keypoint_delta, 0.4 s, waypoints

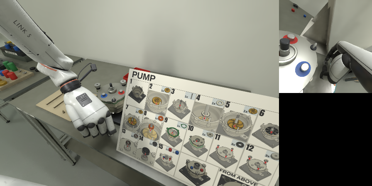R -156 425 295, 4 100 -4, 73 -6 -68, 10, tips 24 44 154, 25 86 157, 9 64 89, -15 60 80, -31 59 72. Camera 1321, -3 63 78, 100 5 0

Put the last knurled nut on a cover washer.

R491453502507500492494502509t501506498i501494497m500500500r500500500l501500500
